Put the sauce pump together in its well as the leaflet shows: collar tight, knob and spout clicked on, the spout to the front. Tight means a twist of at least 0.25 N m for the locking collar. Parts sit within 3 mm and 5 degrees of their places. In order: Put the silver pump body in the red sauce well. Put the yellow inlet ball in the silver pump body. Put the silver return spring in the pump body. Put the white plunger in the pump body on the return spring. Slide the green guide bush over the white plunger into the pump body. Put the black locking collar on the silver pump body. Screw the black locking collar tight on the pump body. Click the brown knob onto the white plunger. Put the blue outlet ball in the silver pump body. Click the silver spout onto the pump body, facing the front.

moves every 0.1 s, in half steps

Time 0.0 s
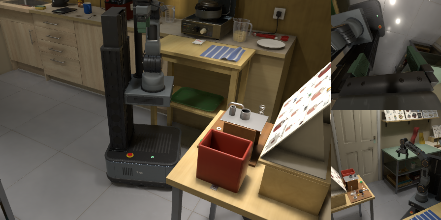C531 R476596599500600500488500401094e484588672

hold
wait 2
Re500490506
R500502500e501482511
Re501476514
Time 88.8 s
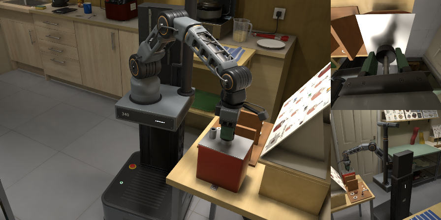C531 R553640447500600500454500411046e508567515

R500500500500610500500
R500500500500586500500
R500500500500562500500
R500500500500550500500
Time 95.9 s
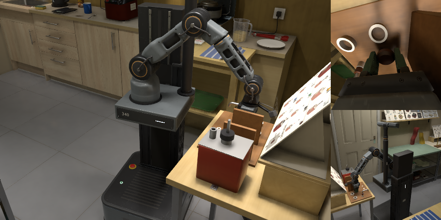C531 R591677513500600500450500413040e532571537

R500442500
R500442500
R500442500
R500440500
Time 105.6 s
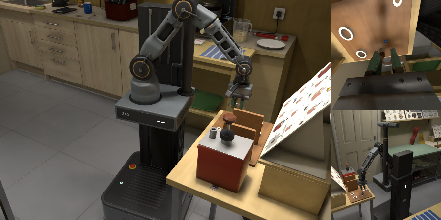C531 R583666533499600500413500549025e521559549

R499568502
R500566500
R500558500
R501546498501500498482
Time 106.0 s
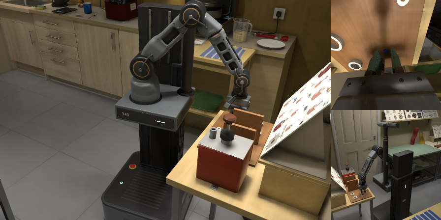C531 R583679533499600500413500549025e528565547

R501534498
R498524499
hold
R498504499
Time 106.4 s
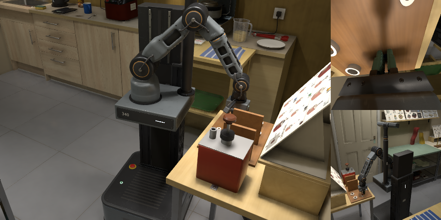C531 R583683533500600501413500549011e531567546

R500504500
hold
R500504500500500500496
R500504500500500500504
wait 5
R498472499
R497438500
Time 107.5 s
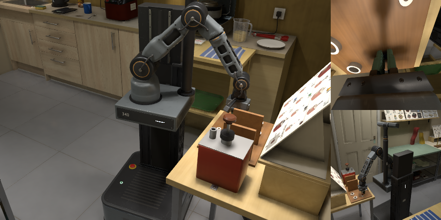C531 R583679533500600501413500549010e530566546

R497408500
R496398499499498502500
R492394485499490502500
R483400467499480502500
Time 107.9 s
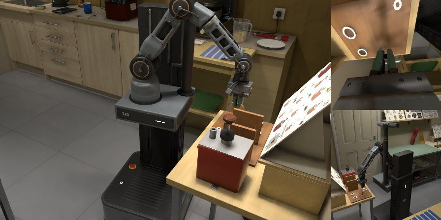C531 R582660532500600500412500547010e518557549

R471418441499468502500
R461440419496456502500
R454462406493448502500
R451478400493444502500
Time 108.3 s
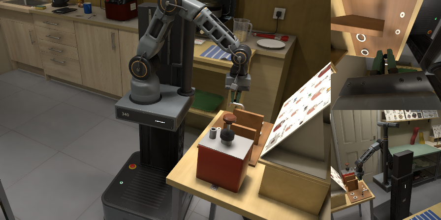C531 R573646514500600497401501513010e508553546

R448484398494442500500
R445484395494442500500
R446484397494442500500
R448484398494444500500
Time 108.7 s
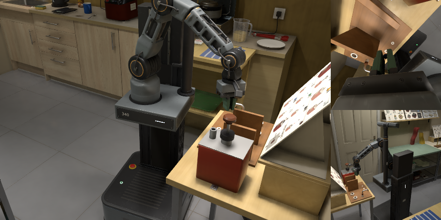C531 R562643492502600494404501471010e503552541

R448486398493444499500
R448486398494442498500
R448486398494442498500
R448486401494444498500
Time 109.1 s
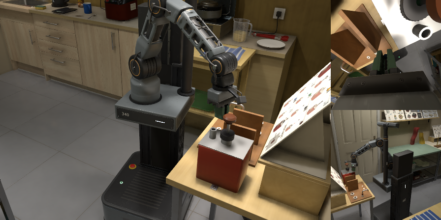C531 R553640473507599492421501439010e500553535

R451486406495446496500
R455486414495452496500
R466492435497464497500
R480500459498478499500
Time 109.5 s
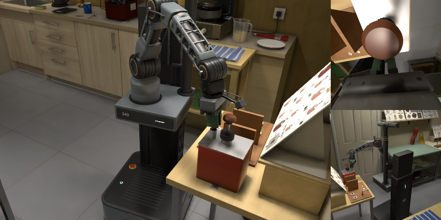C531 R543637454512599493448501415010e498556527

R493508481497490500500
R498514496499496502500
hold
hold
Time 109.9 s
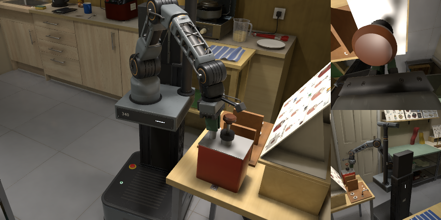C531 R542639453512599493450500413010e498557525

R500500500
hold
R500500500500500500515
R500500500500500500512
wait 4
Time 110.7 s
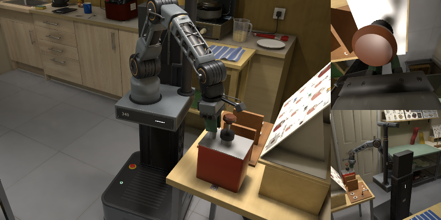C531 R542639453512599493450500413022e498557525

hold
hold
hold
hold
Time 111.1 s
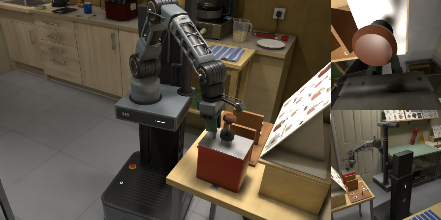C531 R542639453512599493450500413022e498557525

hold
hold
R510486519500500500514
R522478542
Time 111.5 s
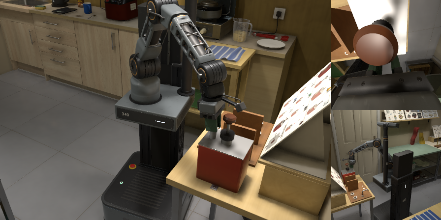C531 R543638454512599493450500413022e498556526

R538488569502500501500
R550508587503500503500
R557516596
R558516599503500503500
